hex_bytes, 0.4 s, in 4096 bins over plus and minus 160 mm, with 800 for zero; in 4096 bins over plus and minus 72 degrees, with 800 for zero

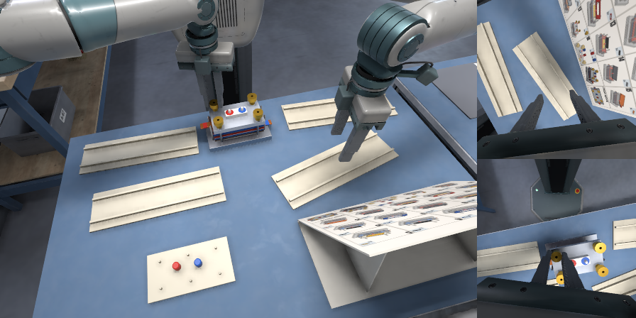R -94 484 531, 0 100 0, 99 0 -13, 26. L 215 474 363, 0 100 0, 1 0 -100, 68. Base. Camera 603, -4 82 57, 100 5 0

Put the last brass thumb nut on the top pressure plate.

80180580F8028037A3B47800800800800800800783800800800
